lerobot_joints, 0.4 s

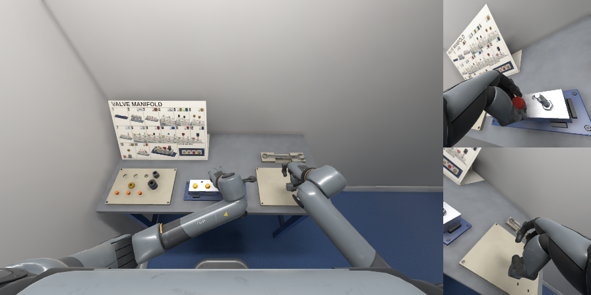R joints -19 39 -18 129 10 -63 34, 433 -271 147, -1 0 -100, 100 1 -1, 16, tips 17 24 107, 26 69 109, 6 44 75, -13 40 66. L joints 15 13 -63 95 -19 -92 94, 450 3 86, 1 0 -100, -89 -46 -1, 27, tips 17 -25 123, 25 -67 125, 6 -69 124, -13 -40 61. Torso joints 868. Base. Head 0 52. Camera 125 -1 752, 62 0 -78, 0 -100 0
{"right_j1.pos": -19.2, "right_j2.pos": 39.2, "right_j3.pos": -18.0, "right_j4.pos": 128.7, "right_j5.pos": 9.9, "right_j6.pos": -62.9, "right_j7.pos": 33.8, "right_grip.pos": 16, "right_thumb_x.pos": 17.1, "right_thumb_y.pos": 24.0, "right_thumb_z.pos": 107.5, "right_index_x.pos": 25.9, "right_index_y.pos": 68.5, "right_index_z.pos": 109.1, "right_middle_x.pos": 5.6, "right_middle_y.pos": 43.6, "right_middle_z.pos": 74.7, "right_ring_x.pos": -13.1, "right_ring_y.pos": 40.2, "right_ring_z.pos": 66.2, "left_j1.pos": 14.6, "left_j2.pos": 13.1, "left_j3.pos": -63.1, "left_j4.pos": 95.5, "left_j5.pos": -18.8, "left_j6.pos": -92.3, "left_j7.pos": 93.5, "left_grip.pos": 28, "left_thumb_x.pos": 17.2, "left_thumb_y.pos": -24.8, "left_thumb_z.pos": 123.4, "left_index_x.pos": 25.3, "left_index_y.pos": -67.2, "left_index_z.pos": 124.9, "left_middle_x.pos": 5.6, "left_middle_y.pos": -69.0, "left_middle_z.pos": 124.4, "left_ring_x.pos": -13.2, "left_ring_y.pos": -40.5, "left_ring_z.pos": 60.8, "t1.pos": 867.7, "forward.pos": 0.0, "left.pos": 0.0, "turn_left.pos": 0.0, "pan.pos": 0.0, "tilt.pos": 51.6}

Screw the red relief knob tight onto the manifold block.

{"right_j1.pos": -19.2, "right_j2.pos": 39.1, "right_j3.pos": -18.0, "right_j4.pos": 128.6, "right_j5.pos": 9.8, "right_j6.pos": -63.0, "right_j7.pos": 33.8, "right_grip.pos": 17, "right_thumb_x.pos": 17.1, "right_thumb_y.pos": 23.9, "right_thumb_z.pos": 107.5, "right_index_x.pos": 26.1, "right_index_y.pos": 68.6, "right_index_z.pos": 109.1, "right_middle_x.pos": 5.6, "right_middle_y.pos": 43.6, "right_middle_z.pos": 73.9, "right_ring_x.pos": -13.3, "right_ring_y.pos": 40.2, "right_ring_z.pos": 66.3, "left_j1.pos": 22.0, "left_j2.pos": 36.4, "left_j3.pos": -69.4, "left_j4.pos": 109.0, "left_j5.pos": 1.7, "left_j6.pos": -58.2, "left_j7.pos": 57.4, "left_grip.pos": 12, "left_thumb_x.pos": 17.2, "left_thumb_y.pos": -35.2, "left_thumb_z.pos": 120.9, "left_index_x.pos": 25.3, "left_index_y.pos": -62.6, "left_index_z.pos": 123.3, "left_middle_x.pos": 5.6, "left_middle_y.pos": -63.9, "left_middle_z.pos": 122.9, "left_ring_x.pos": -13.3, "left_ring_y.pos": -41.0, "left_ring_z.pos": 57.8, "t1.pos": 867.9, "forward.pos": 0.0, "left.pos": 0.0, "turn_left.pos": 0.0, "pan.pos": 0.1, "tilt.pos": 51.5}
